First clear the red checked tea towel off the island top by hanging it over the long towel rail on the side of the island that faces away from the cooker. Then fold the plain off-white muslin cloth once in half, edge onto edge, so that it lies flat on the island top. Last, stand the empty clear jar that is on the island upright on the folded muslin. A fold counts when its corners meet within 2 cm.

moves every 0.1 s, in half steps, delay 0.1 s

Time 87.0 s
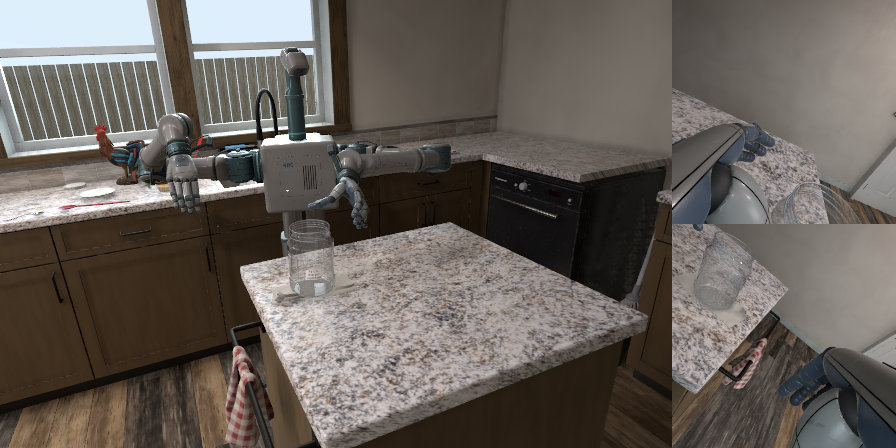C520 R402585521500600500535500406060t515510622i521585623m504585623r487585619l472587605e342576602 L495585488436542436429500570093t515527614i521381609m504379613r487379609l471385587e579574584

L541460529
L526474519
L512488508
hold
hold
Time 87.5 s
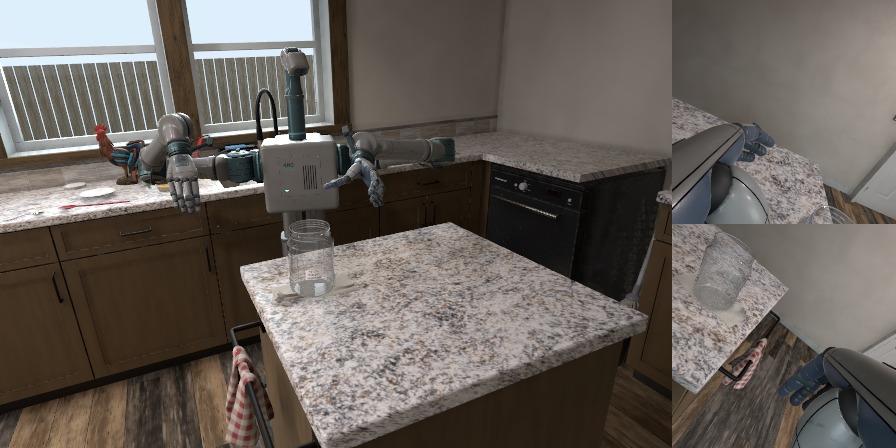C520 R402585521500600500535500406060t515510622i521585623m504585623r487585619l472587605e342576602 L504576495436542436429500571093t515526615i521381609m504379613r487379609l471385587e584572595

L500500500
R503500499
R513506487501500498500
R526512472502498497500
R543520454505496496500
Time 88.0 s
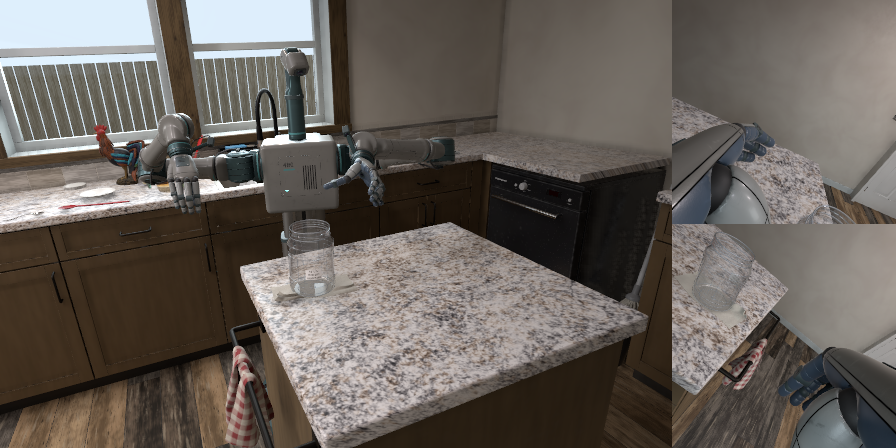C520 R404585520500600500535500406060t515510622i521585623m504585623r487585619l472587605e342576600 L504576495436542436429500571093t515526615i521381609m504379613r487379609l471385587e584572595

R556526441506496494500
R566530433506496494500e528514411
R569532433506494494500
R570532431507494493500
R567530432506496494500
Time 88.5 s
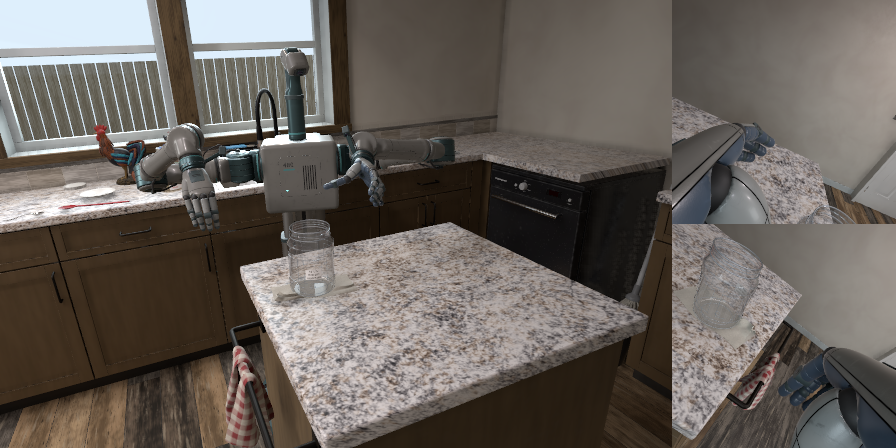C520 R419592505505600507539505408060t515510622i521585623m504585623r487585619l472587605e349579579 L504576495436542436429500571093t515526615i521381609m504379613r487379609l471385587e584572595

R568530430506496494500
R568530430504494493500
R570530431504494493500e563518434
R569532433504496493500
R566534436504496493500
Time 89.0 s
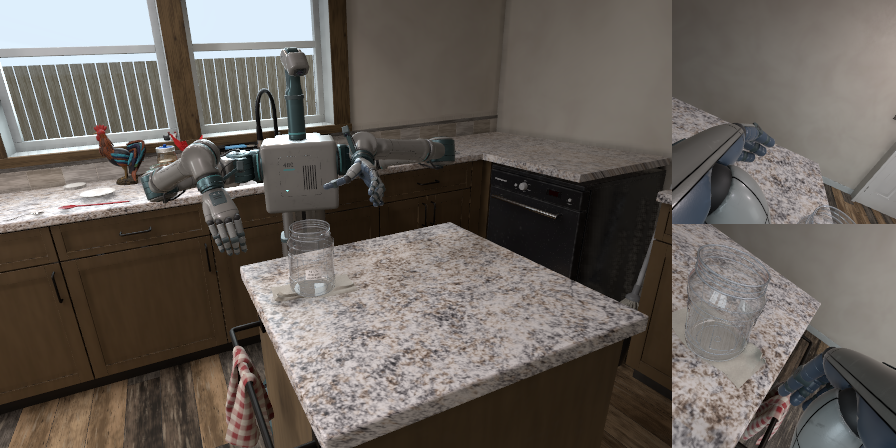C520 R439600486510598515544509411060t515510622i521585623m504585623r487585619l472587605e365582559 L504576495436542436429500571093t515526615i521381609m504379613r487379609l471385587e584572595

R563536445504496493500
R558540464
R549544480e538524479
R540544490498500499500
R533542498
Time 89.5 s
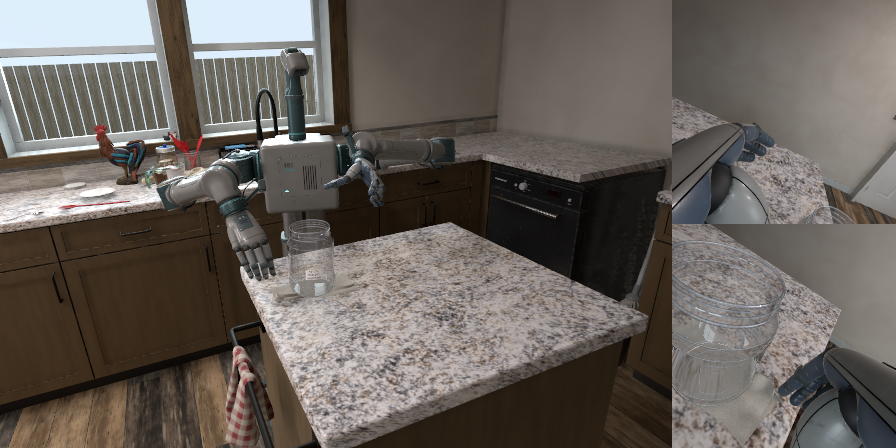C520 R456611475513597519547511413060t515510622i521585623m504585623r487585619l472587605e380585548 L504576495436542436429500571093t515526615i521381609m504379613r487379609l471385587e584572595

R518534498
R508526498
R502522497
R501520498
R499520497
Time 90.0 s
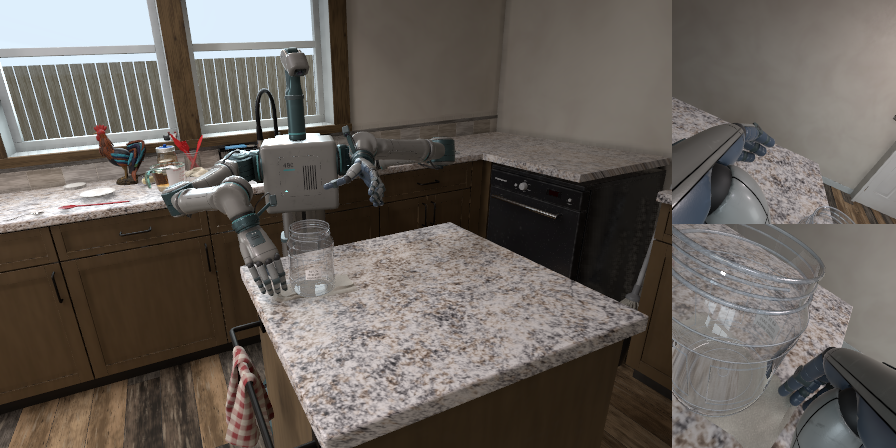C520 R461619474513597519547510412060t515510622i521585623m504585623r487585619l472587605e383589547 L504576495436542436429500571093t515526615i521381609m504379613r487379609l471385587e584572595

R499518497
R500512500
R500504500
hold
hold
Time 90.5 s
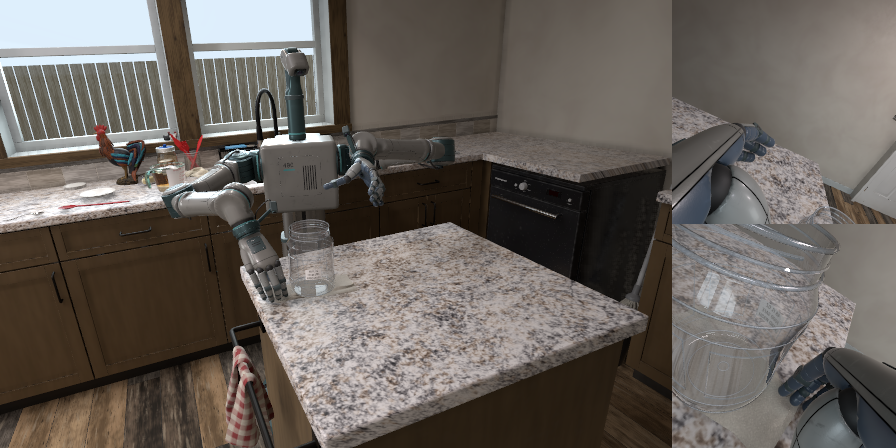C520 R461623473514597518547510412060t515510622i521585623m504585623r487585619l472587605e383590548 L504576495436542436429500571093t515526615i521381609m504379613r487379609l471385587e584572595

R500506500
hold
R500506500m500501501
R500504500
R498488499m500502501e504500498
R496468499e505492496
R489448505m500501500e496480499
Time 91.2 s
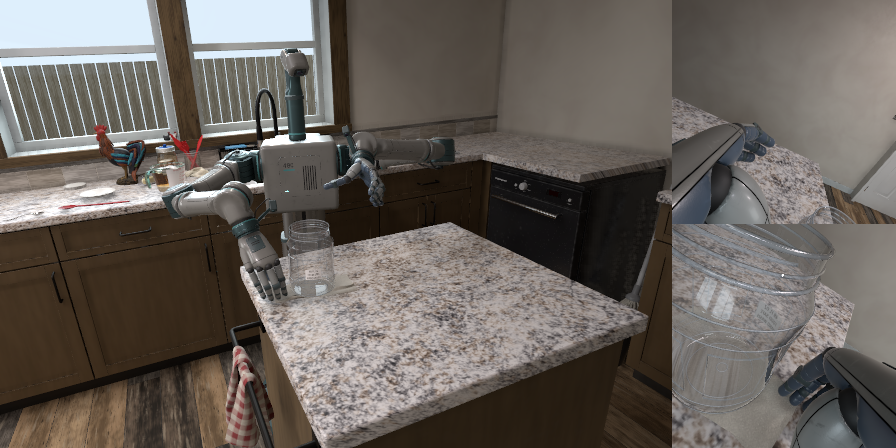C520 R460621473514597518547510412060t515510622i521585623m504586623r487585619l472587605e383590548 L504576495436542436429499571093t515526615i521381609m504379613r487379609l471385587e584572595

R477438513499502502500m500499500e481472507
R456442531494504506500e458474520
R437452547493506507500e438480536
R426458557492508509500e426482550
R424458560490508508500e430484555
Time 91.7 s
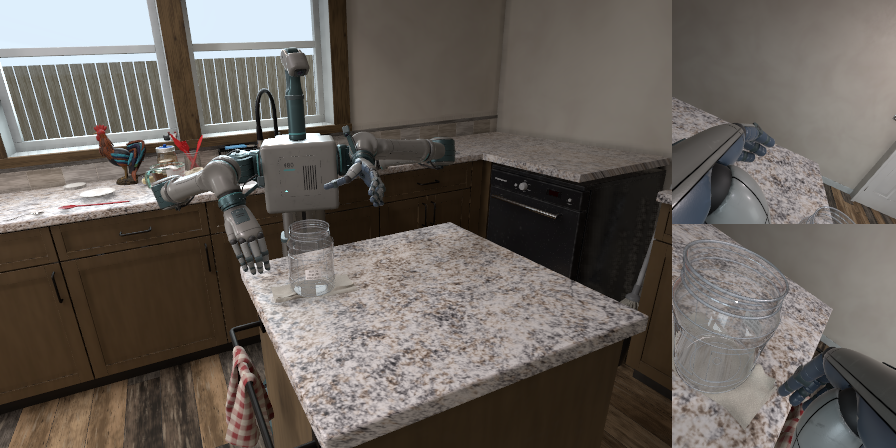C520 R449607481510599513543508410060t515510622i521585623m504585623r487585619l472587605e374584552 L504576495436542436429499571093t515526615i521381609m504379613r487379609l471385587e584572595

R426460561492506509500
R423460562491506511500
R427462560492506509500
R433466554493506507500
R449474541496506507500
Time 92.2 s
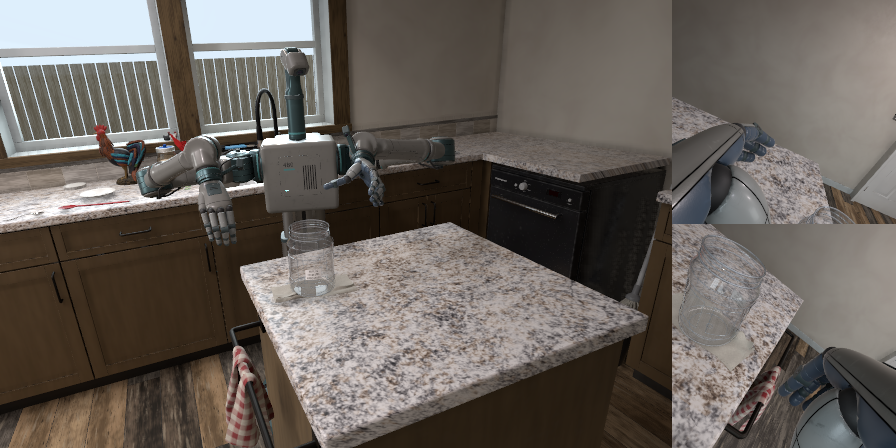C520 R428596497503600502537501407060t515510622i521585623m504585623r487585619l472587605e356579569 L504576495436542436429500571093t515526615i521381609m504379613r487379609l471385587e584572595

R466484526497504505500
R485492512
hold
R500500500502500501500
hold
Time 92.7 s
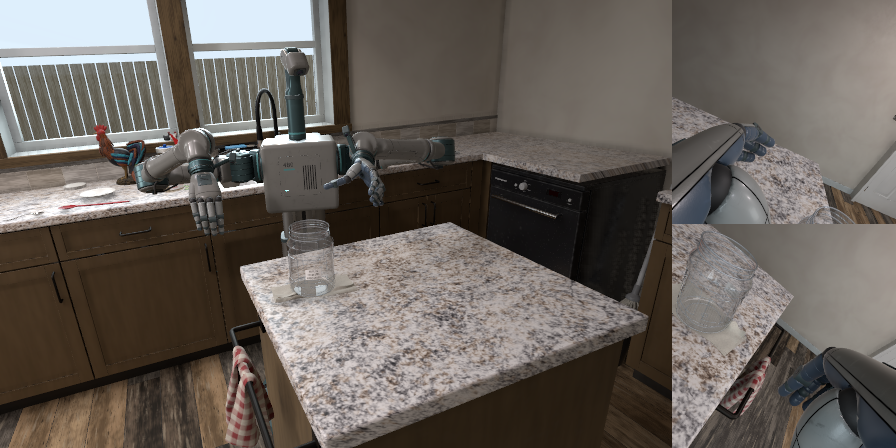C520 R422593501500600500535500406060t515510622i521585623m504585623r487585619l472587605e351578577 L504576495436542436429499571093t515526615i521381609m504379613r487379609l471385587e584572595

hold
hold
hold
hold
hold
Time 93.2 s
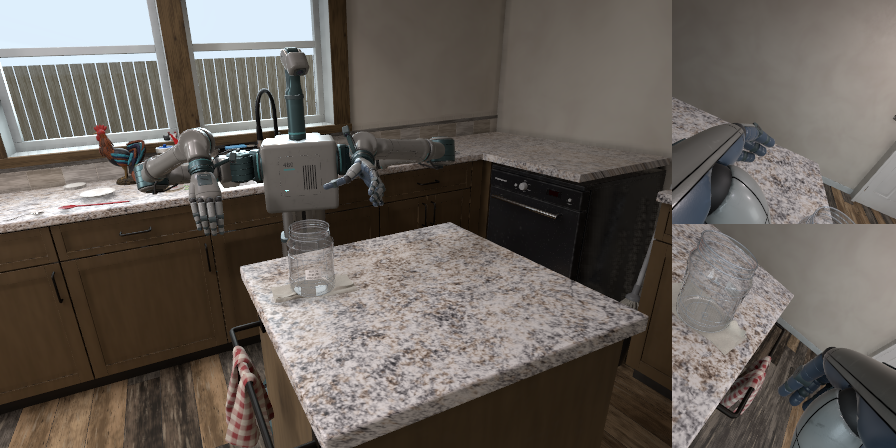C520 R422593501500600500535500406060t515510622i521585623m504585623r487585619l472587605e351578576 L504576495436542436429500571093t515526615i521381609m504379613r487379609l471385587e584572595

hold
hold
hold
hold
hold
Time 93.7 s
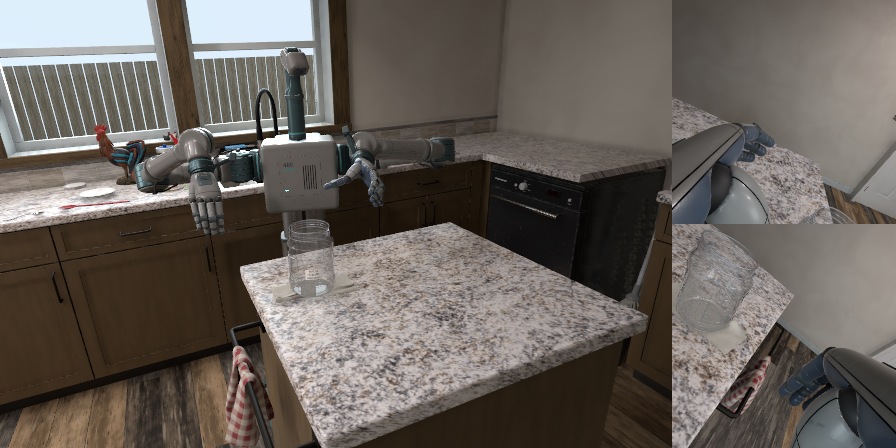C520 R422593501500600500535500406060t515510622i521585623m504585623r487585619l472587605e351578576 L504576495436542436429500571093t515526615i521381609m504379613r487379609l471385587e584572595

done
